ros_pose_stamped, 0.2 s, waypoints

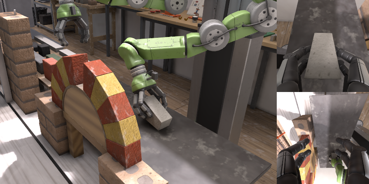R 481 -344 254, 0 26 -97, -100 0 0, 70, tips 18 -43 146, 18 42 146, -18 43 146, -18 -43 146. L 368 41 52, 0 59 -81, 100 0 0, 49, tips 18 33 146, 18 -32 146, -18 -32 146, -18 33 146. Base. Camera 958 644 550, -58 -69 -44, -77 64 3
right_pose: {position: {x: 0.4809, y: -0.3442, z: 0.2536}, orientation: {x: -0.701, y: 0.701, z: 0.092, w: 0.095}}
right_gripper: {position: 0.0697}
right_thumb: {thumb_x: 0.0180, thumb_y: -0.0432, thumb_z: 0.1461}
right_index: {index_x: 0.0184, index_y: 0.0425, index_z: 0.1462}
right_middle: {middle_x: -0.0184, middle_y: 0.0427, middle_z: 0.1465}
right_ring: {ring_x: -0.0184, ring_y: -0.0431, ring_z: 0.1464}
left_pose: {position: {x: 0.3684, y: 0.0410, z: 0.0524}, orientation: {x: -0.672, y: -0.672, z: -0.220, w: 0.219}}
left_gripper: {position: 0.0490}
left_thumb: {thumb_x: 0.0181, thumb_y: 0.0325, thumb_z: 0.1461}
left_index: {index_x: 0.0184, index_y: -0.0325, index_z: 0.1459}
left_middle: {middle_x: -0.0184, middle_y: -0.0324, middle_z: 0.1459}
left_ring: {ring_x: -0.0184, ring_y: 0.0326, ring_z: 0.1459}
base: {forward: 0.0000, left: 0.0000, turn_left: 0.000}

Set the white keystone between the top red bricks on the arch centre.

right_pose: {position: {x: 0.4808, y: -0.3444, z: 0.2537}, orientation: {x: -0.701, y: 0.701, z: 0.091, w: 0.095}}
right_gripper: {position: 0.0707}
right_thumb: {thumb_x: 0.0180, thumb_y: -0.0434, thumb_z: 0.1461}
right_index: {index_x: 0.0184, index_y: 0.0436, index_z: 0.1461}
right_middle: {middle_x: -0.0184, middle_y: 0.0429, middle_z: 0.1465}
right_ring: {ring_x: -0.0184, ring_y: -0.0440, ring_z: 0.1463}
left_pose: {position: {x: 0.3737, y: 0.0254, z: 0.0859}, orientation: {x: -0.697, y: -0.681, z: -0.156, w: 0.165}}
left_gripper: {position: 0.0343}
left_thumb: {thumb_x: 0.0182, thumb_y: -0.0006, thumb_z: 0.1331}
left_index: {index_x: 0.0184, index_y: 0.0134, index_z: 0.1244}
left_middle: {middle_x: -0.0184, middle_y: 0.0124, middle_z: 0.1244}
left_ring: {ring_x: -0.0184, ring_y: -0.0134, ring_z: 0.1249}
base: {forward: -0.0003, left: 0.0001, turn_left: 0.000}
